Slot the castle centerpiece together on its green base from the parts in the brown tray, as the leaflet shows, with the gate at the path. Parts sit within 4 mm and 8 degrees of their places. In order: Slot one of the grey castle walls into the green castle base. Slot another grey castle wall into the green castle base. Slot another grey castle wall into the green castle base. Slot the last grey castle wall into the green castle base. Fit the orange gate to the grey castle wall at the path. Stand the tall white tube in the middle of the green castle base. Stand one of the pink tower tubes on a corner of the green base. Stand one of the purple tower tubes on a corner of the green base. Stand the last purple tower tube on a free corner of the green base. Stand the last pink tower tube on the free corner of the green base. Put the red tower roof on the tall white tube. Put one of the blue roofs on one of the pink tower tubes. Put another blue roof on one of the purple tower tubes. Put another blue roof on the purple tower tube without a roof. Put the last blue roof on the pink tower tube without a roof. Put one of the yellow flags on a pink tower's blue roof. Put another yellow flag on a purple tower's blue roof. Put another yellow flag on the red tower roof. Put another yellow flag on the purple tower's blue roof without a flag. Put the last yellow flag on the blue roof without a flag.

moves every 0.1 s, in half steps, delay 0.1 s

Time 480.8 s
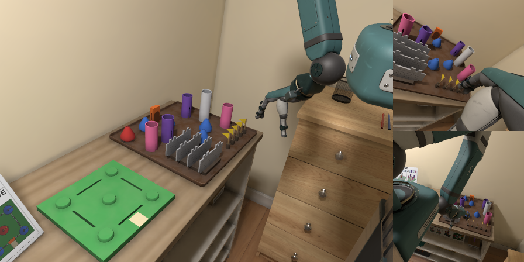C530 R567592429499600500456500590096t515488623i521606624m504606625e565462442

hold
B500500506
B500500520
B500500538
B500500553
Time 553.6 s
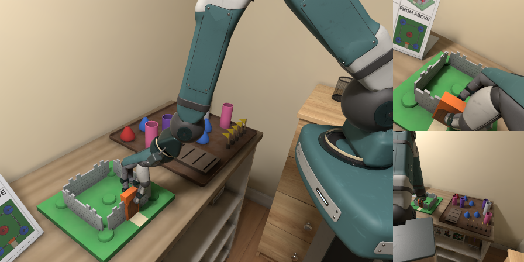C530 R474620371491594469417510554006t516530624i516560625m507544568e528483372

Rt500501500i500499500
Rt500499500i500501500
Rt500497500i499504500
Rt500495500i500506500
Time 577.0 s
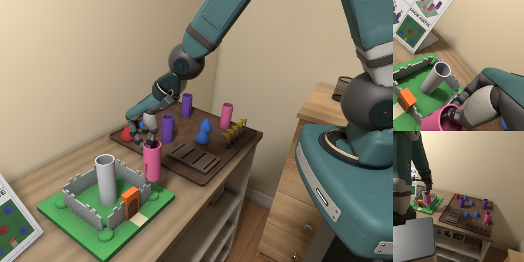C530 R479593388511599490407514534000t515540623i516554625m507544566e552466374

R501520494
R500524496
R501524498
R500524500
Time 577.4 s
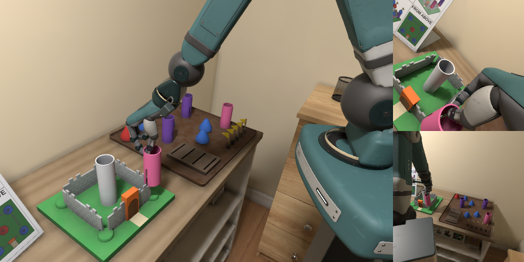C530 R479598387511599490407514534000t515540623i516554625m507544566e548468374

R500528500
R500536500
R500540500
R500538500
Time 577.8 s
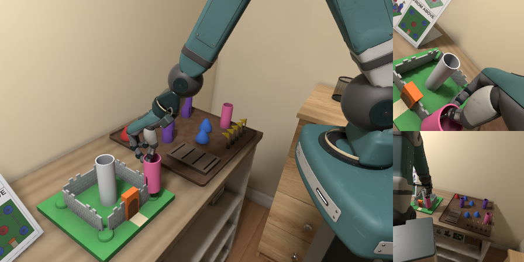C530 R479605387511599490407514534000t516540623i516554625m507544566e542472376

R500534500
R500530500
R500520500
R502510501
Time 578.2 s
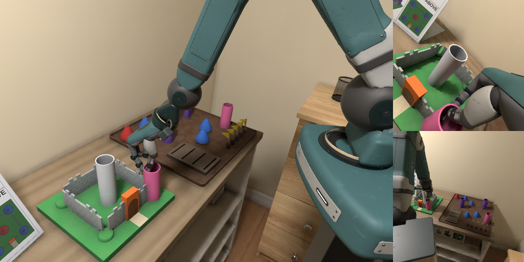C530 R479611387511599490407514534000t515540623i516554625m507544566e538475377

hold
hold
hold
Rt500501500i500499500
Rt500501500i500500501
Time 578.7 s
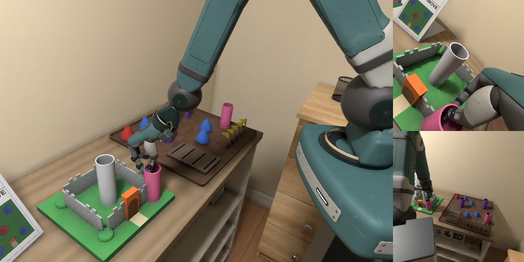C530 R479611387511599490407514534000t515539624i516554625m507544566e538476377

Rt500498500i500502500
Rt500496500i499504500
Rt500492500i499508499m500500502
Rt500492500i499508500
Rt500494501m500500502
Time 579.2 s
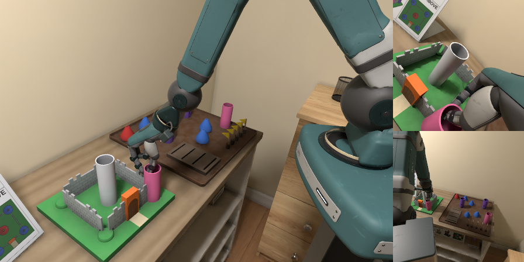C530 R479611387511599490407514534003t515534624i516559624m507544567e538476377

Rm500500502
Rm500500502
Ri500501501m500500502
Rm500500502
Rm500500502
Rm500500502
R500490500m499500502
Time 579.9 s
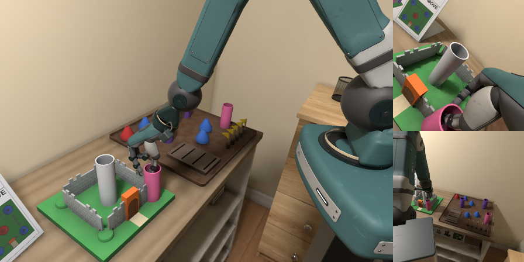C530 R479611387511599490407514534009t515529625i515564626m507544572e538476377

R500472500
R499456506501496498500m500500502
R499446520506492494500
R498450546510482485500
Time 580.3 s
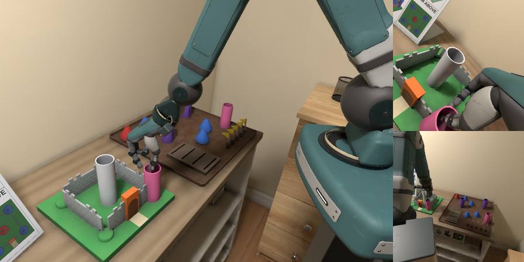C530 R479605388512599491406514532009t515530625i516564626m506544574e543471376

R499462579514470474500
R497478603516458466500
R499490617515450463500
R500498623511446463500
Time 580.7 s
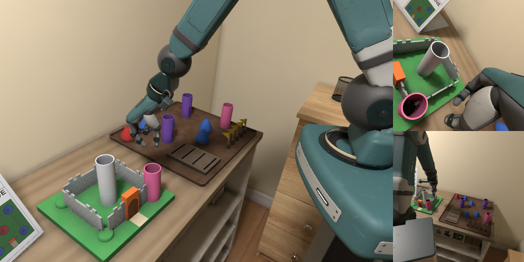C530 R480598402528596504405527516009t515530625i516564626m506544574e545471380

R502502624505444464500
R504510624500442466500
R504516624495442468500
R506518616490444472500
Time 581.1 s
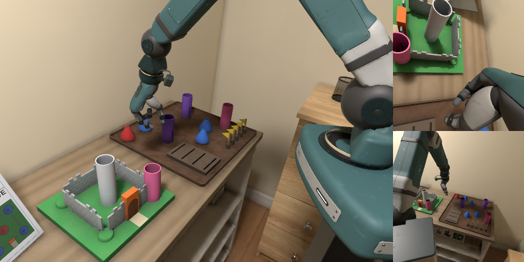C530 R481599431548584526419553476009t515530625i516564626m506544574e536484396

R505520605488448476500
R505520589487454482500
R503518574487462486500
R500512550490474493500
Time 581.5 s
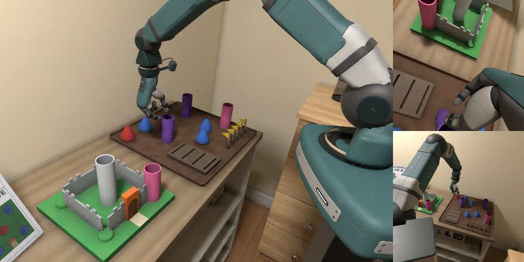C530 R482602453550579536442561446009t515530625i516564626m506544574e531499408

R499506522
R499500502
R499498497500500500500
hold
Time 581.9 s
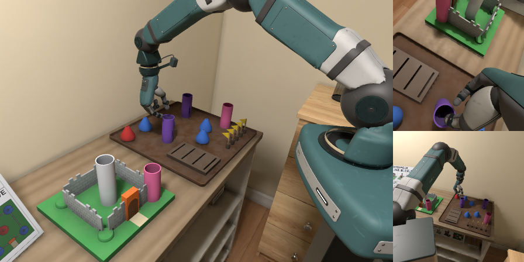C530 R482603458549579538449561440009t515530625i516564626m506544574e530502410

hold
R501522498
R501542498
R500550500
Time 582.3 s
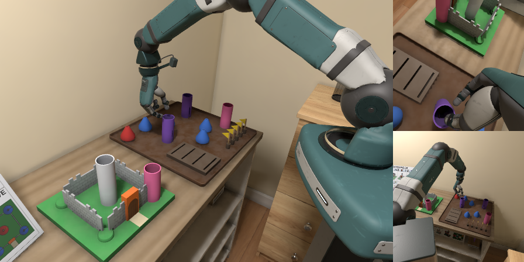C530 R482606457549579537449561439009t515530625i516564626m506544574e529505411

R499542502
R500528500
R500514500
hold
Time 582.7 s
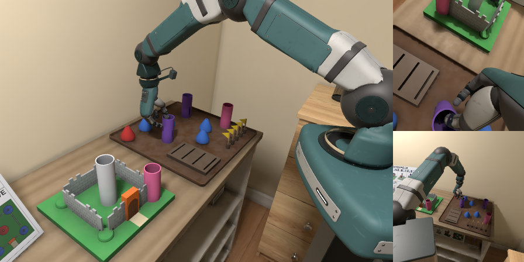C530 R482614458549579537449561439009t515530625i516564626m506544574e528508412

hold
Rt500506500i500494500
hold
Rt500505500i501493500
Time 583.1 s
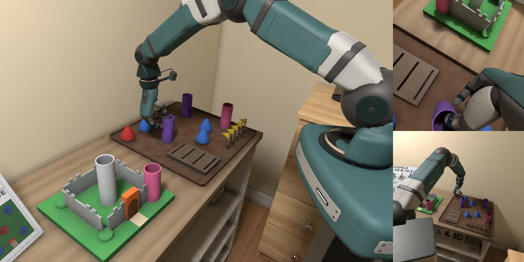C530 R482614458549579537449561439005t515532625i515561626m506544574e528508412

Rt500505500i501493500
Rt500505500i501493500
Rt500502499i500496499
Rt501506498i501494497m500500497
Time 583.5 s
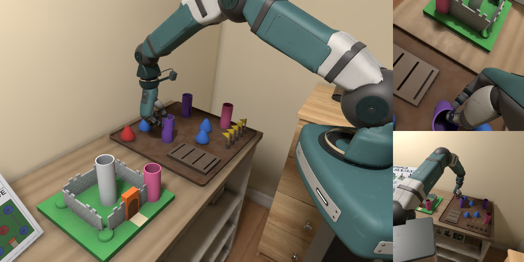C530 R482614458549579537449561439000t515536625i516556627m506544574e528508412

Ri501496497
R499498497t500509498i501495498m500500497
R492484489500498500500i501494498m500500497
R484468480500494500500t500506499m500500497
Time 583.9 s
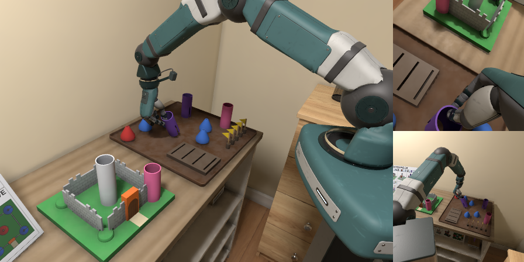C530 R482614458549579537449561439000t515539624i517552625m506544572e528508412

R481454476500494500500t501504499i501494498m500500497
R484450480500496500500
R490466488
R496486495500498500500t500505499
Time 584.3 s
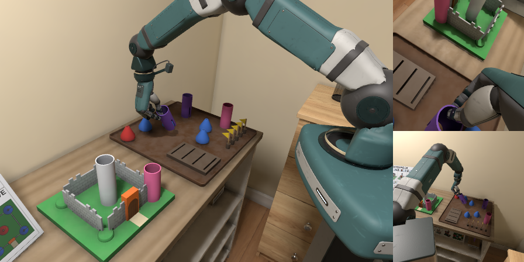C530 R478605453547579539451561438000t515539625i517552626m507544568e528503408

hold
hold
R490492485506516506500
R478484470510534510500
